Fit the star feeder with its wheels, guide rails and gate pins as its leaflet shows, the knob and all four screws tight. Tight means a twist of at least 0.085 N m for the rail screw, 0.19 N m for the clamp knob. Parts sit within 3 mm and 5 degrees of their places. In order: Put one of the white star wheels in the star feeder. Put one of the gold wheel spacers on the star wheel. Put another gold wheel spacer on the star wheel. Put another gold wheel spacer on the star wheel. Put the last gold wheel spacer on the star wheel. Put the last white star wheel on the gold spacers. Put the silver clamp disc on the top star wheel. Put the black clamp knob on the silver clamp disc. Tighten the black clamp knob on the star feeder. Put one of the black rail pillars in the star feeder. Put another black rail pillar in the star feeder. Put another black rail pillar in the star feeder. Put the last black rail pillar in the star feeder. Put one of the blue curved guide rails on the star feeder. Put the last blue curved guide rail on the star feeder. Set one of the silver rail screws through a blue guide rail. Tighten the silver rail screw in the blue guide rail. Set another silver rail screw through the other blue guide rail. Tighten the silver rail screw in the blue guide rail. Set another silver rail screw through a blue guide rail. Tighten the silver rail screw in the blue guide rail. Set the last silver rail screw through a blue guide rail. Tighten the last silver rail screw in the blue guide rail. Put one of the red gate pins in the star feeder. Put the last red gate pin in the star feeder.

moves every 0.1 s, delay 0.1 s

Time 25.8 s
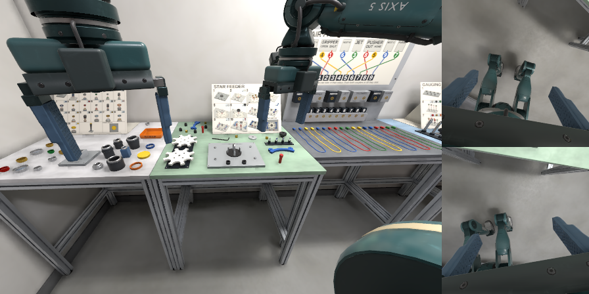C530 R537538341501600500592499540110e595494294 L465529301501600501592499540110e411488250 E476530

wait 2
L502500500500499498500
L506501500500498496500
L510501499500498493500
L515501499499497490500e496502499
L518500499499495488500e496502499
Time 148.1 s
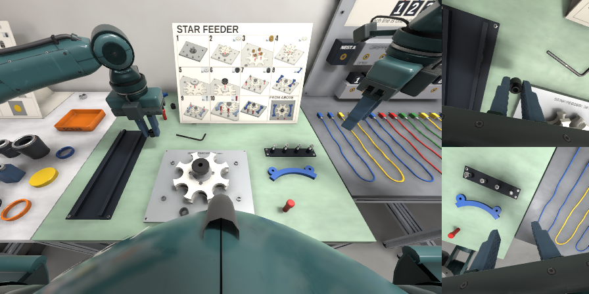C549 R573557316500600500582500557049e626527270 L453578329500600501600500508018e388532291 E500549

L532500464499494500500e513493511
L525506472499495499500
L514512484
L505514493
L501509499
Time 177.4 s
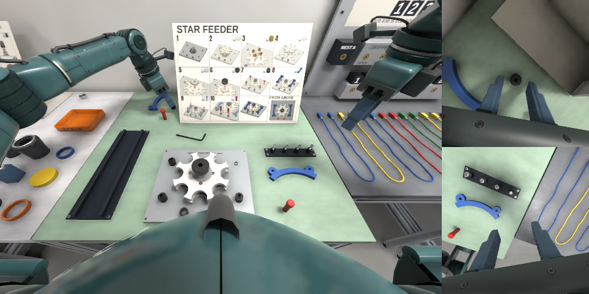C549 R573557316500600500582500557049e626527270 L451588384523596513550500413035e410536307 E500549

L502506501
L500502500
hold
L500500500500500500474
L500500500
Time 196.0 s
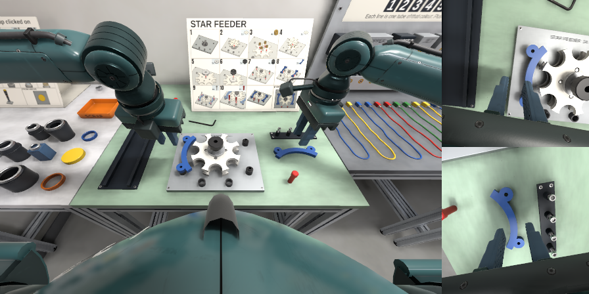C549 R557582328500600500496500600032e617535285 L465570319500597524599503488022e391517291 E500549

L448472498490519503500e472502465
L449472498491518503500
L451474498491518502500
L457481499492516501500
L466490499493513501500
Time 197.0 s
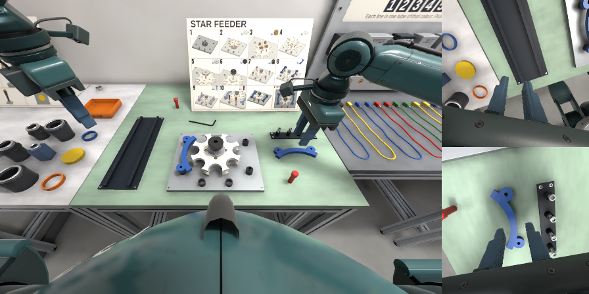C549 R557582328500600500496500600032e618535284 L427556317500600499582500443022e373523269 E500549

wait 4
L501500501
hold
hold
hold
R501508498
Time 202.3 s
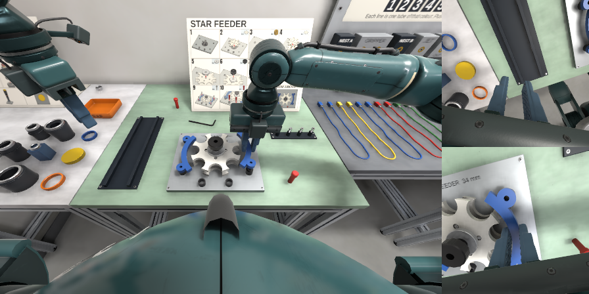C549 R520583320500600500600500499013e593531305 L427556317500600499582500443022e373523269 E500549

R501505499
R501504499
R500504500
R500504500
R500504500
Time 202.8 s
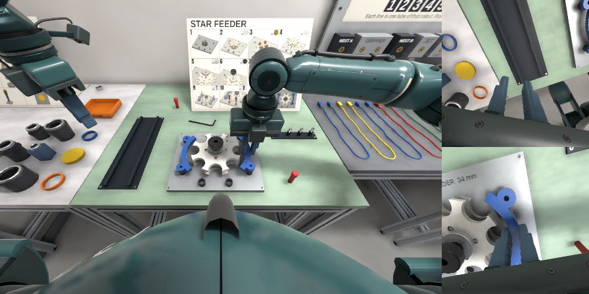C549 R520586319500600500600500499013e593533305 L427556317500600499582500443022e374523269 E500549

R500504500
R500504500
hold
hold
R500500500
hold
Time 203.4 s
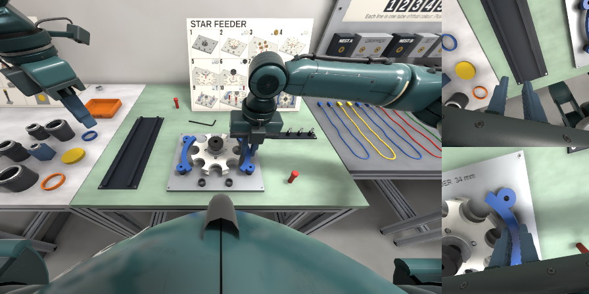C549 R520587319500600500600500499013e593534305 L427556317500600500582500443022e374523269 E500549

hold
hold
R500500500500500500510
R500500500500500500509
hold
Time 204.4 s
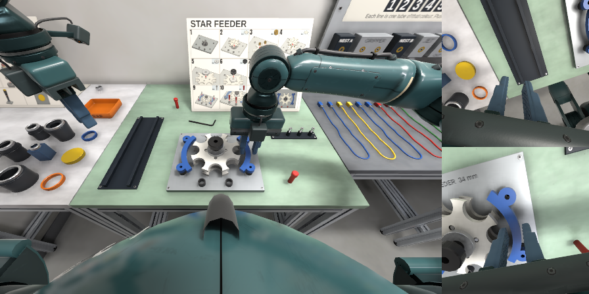C549 R520584319500600500600500499022e593533305 L427556317500600499582500443022e374523269 E500549

R527483515500482499500 L500500500
R540489522501474500500
R548494527501469500500
R551496528501467499500
R551496528501466499500e522500481
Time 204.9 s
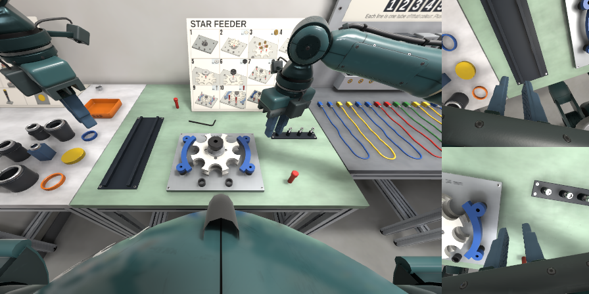C549 R540577330499600500591501542022e604532297 L427556317500600500582500443022e373523269 E500549

R551496529501466499500
R547497526501469499500
R538503521501474499500
R526509515501482499500
R513514508500491499500
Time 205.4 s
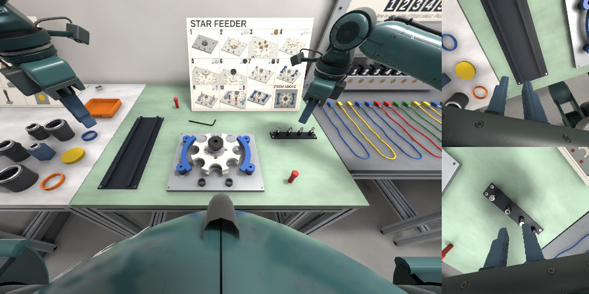C549 R565577343499600500555501584022e614533289 L427555317500600500582500443022e373523269 E500549

R504513503
R500507500
hold
R500500500
hold
R500502499501500500500
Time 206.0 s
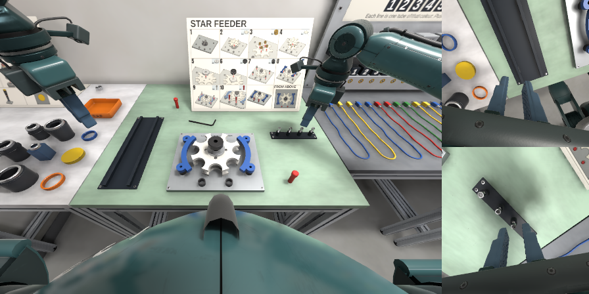C549 R567581344500600499551501586022e614535288 L427555317500600500582500443022e373523269 E500549

R500508497
R500512497
R500513498
R500510499
hold
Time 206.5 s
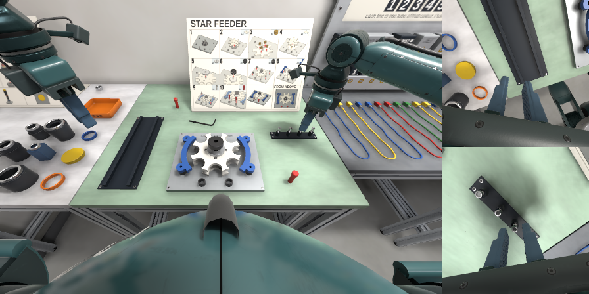C549 R567585343500600500551500586022e615537287 L427555317500600499582500443022e373523269 E500549

R500501500
R500500500500500499478
hold
hold
hold
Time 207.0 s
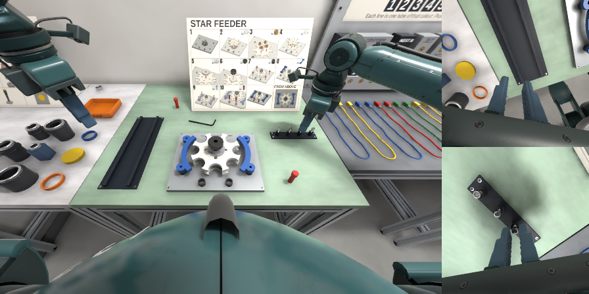C549 R567586343501600500551499586009e615537287 L427555317500600499582500443022e374523269 E500549

hold
hold
R500490500
R499479500e500488499
R496470498500497500500
R489468497500491500500
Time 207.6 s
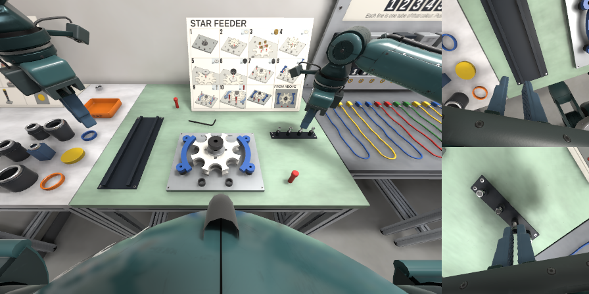C549 R567581343501600500551499586008e615534287 L427555317500600499582500443022e374523269 E500549

R476478494500479500500
R464490491500468500500
R457496489500463499500
R456498489500462500500
R456498489500463500500
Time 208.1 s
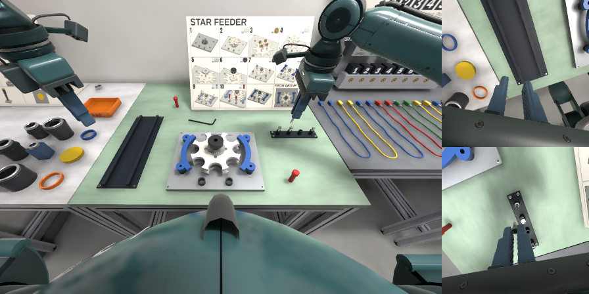C549 R552571340500600500508500600008e608530294 L427554317500600500582500443022e374523269 E500549

R456497489501463500500e476496518
R456497489501463500500e475495517
R458498489500464500500e474498516
R466503491500469500500e476500513
R475507494500477500500
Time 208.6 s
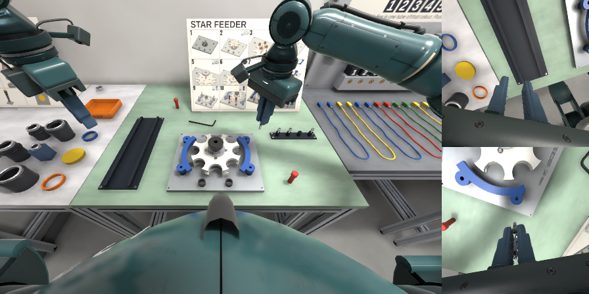C549 R527571334500600500440500580008e594530304 L427556317500600499582499443022e373523269 E500549

R485512497500488501500
R494515499500496501500
R499510500
hold
R500500500
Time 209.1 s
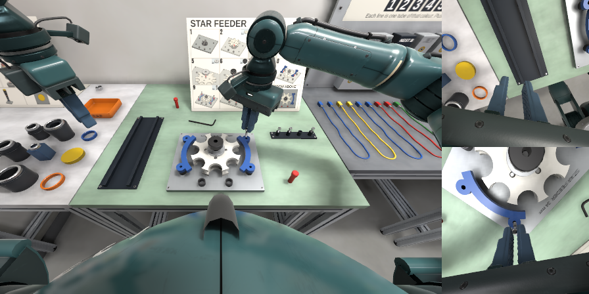C549 R520576332499600500424500565008e589532306 L427555317500600499582500443022e373523269 E500549

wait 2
R501501500
R501502500
R501503500
R501503500
R501504500
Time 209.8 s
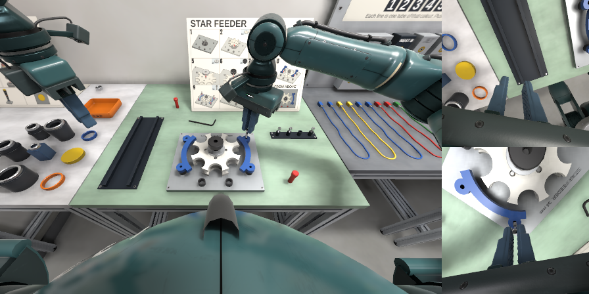C549 R520577332499600500424499565008e590533306 L427555317500600499582500443022e374523269 E500549

R500505500
R500505500
R500505500
R500505500
R500505500
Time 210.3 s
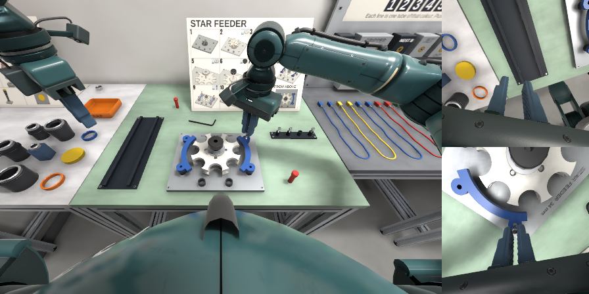C549 R521580332499600500424499565008e590534306 L427555317500600499582500443022e373523269 E500549

R500505500
R500505500
R500505500
R500505500
R500505500
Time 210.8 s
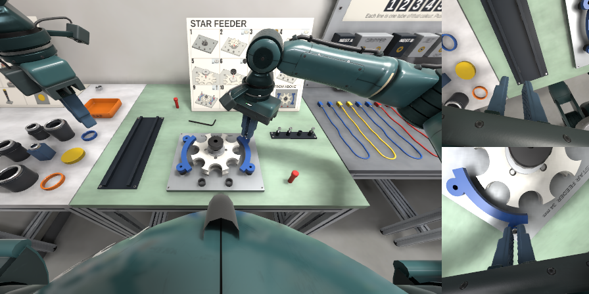C549 R521582332499600500424500565008e590535306 L427555317500600499582500443022e373523269 E500549

R500504500
R501502500
hold
hold
R501502500500524500500
R501503500499548500500e500499500
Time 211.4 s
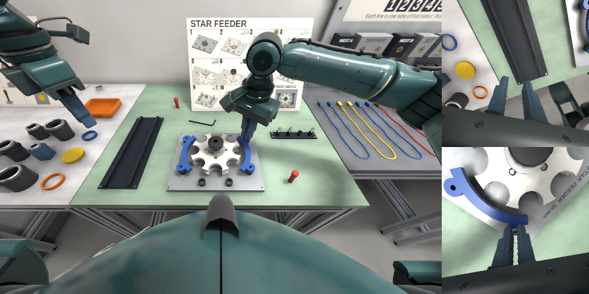C549 R521583333499600500427499568008e590536306 L427555317500600500582500443022e374523269 E500549

R500503500499556500500
R500502500499556501500
R500502500498556501500e502499499
R500502500498557501500
R500502500499557501500
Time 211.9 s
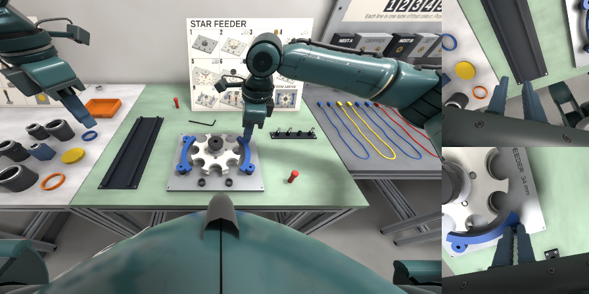C549 R521583332500600500523500597008e590535306 L427555317500600499582500443022e373523269 E500549

R499502501499556501500
R499502501498557501500e500497500
R499502501499557501500
R500502501499556501500
R500502502499557501500
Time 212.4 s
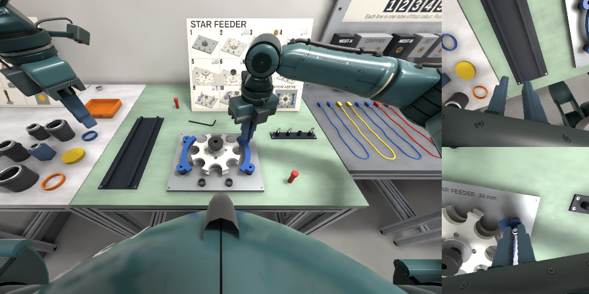C549 R520584332500600501597500526008e590535306 L427556317500600500582500443022e374523269 E500549

R500502502499557501500
R500502502499557501500e499496500
R500502502499557501500
R501502502499557501500
R501502502499557501500
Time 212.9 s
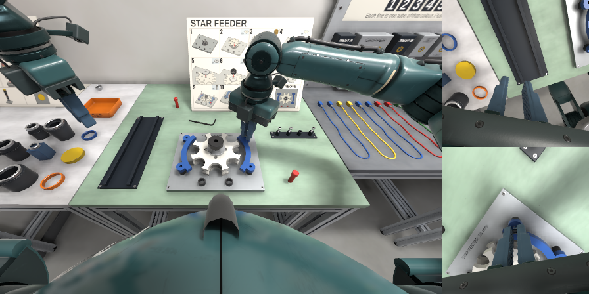C549 R520583332499600500569501428008e590533306 L427555317500600500582500443022e374523269 E500549

R501502502499553500510
R501502502499533500500
R501502501500512500500
hold
R500500500500496500500
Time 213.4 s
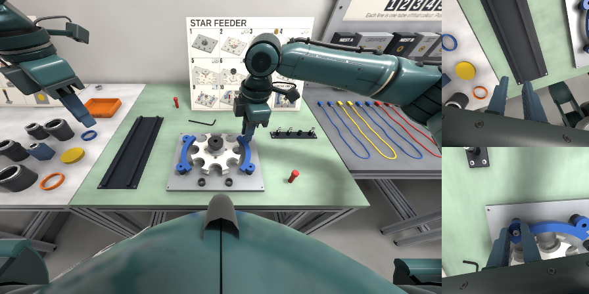C549 R520584333499600500514501401018e590534306 L427555317500600499582500443022e374523269 E500549

R500500500500475499500e500497500
R500500500501454499500
R500500500502445499500
R500500500501443499500
R500499500501443499500e500500500
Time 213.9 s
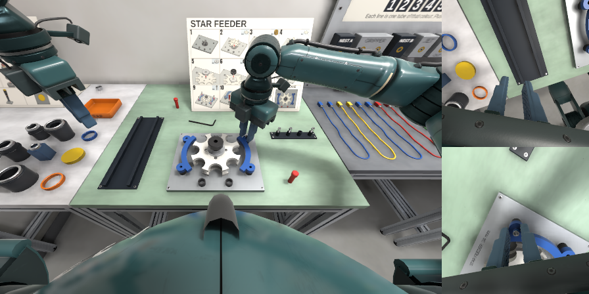C549 R520584332500600501574500433018e590534306 L427555317500600499582499443022e373523269 E500549

R500500500501443500500
R500500500501443499500
R500500500501443499500e500499500
R500500500501443499500
R501500500501443499500
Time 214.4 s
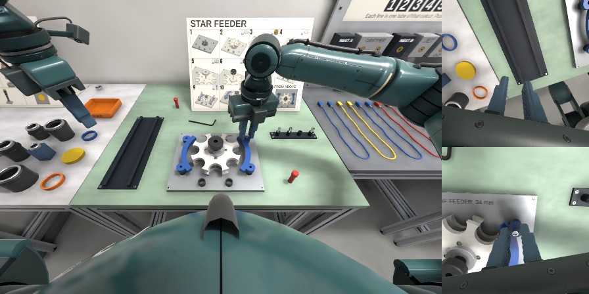C549 R520584332500600500594500535018e590535306 L427555317500600499582499443022e374523269 E500549

R500500500501443499500
R500500500501443499500e500500500
R500500500501444499500
R500500500501444499500
R500500500501443499500
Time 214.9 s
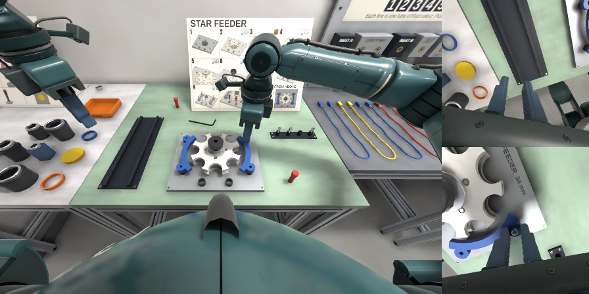C549 R520584333500600500513500599018e590535306 L427555317500600499582500443022e374523269 E500549

R500500500501443499500e500499500
R500499500501444500500
R500499500501443500500
R500500500501444499500
R500500500501443499500e500499500
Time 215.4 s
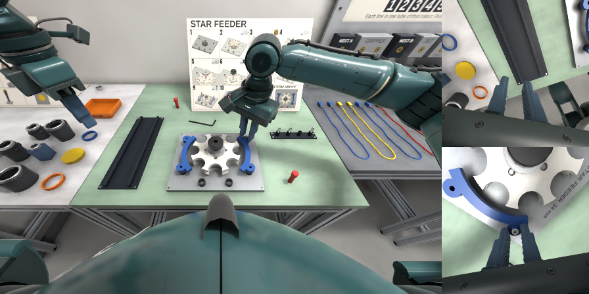C549 R520584332500600500418500557018e590536306 L427556317500600499582500443022e373523269 E500549

R500500500501443499500
R500500500501444499500
R500500500501443499500e500501500
R500500500501446500482
R500500500501468500500
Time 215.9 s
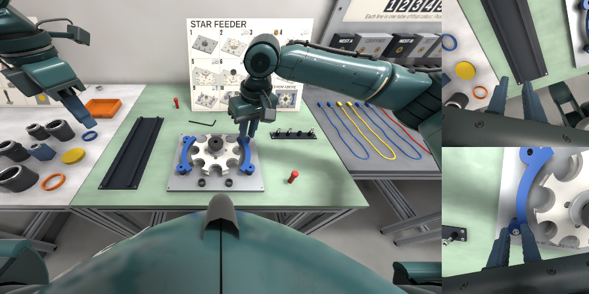C549 R520584333501600500411501453016e589537307 L427556317500600499582499443022e373523269 E500549

hold
R501500500500499500500
hold
hold
R501501500500524500500e500498500
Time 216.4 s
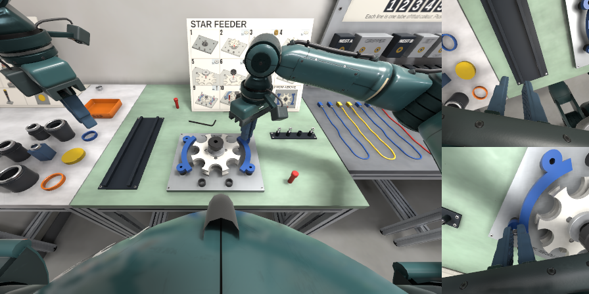C549 R520584332500600501422500438008e590537307 L427556317500600499582499443022e374523269 E500549

R501501500499549500500
R501501500499557500500
R501501500499557501500e501497500 Le501500500
R501501500499556501500
R501501500499556501500
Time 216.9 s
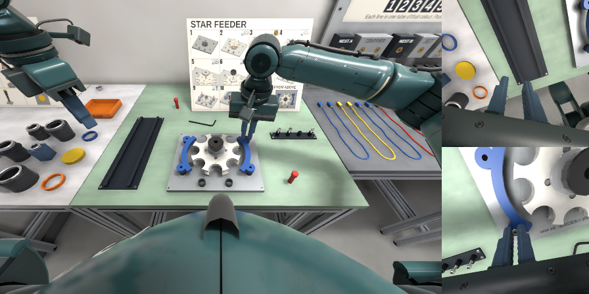C549 R520584332500600501403500523008e590536307 L427556317500600500582500443022e373523269 E500549

R501501500499557501500
R501501500499557501500e500499500
R501501500498557500500
R500501500498556500500
R500501501499557501500e499496500
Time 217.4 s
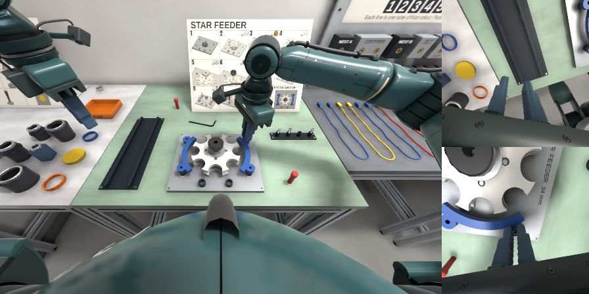C549 R520584332500600500476500597008e590537307 L427556317500600500582500443022e373523269 E500549

R500501501499556501500
R500501501499557501500
R500501501499557501500
R500501501500557501500
R500501501500557501500e500498500
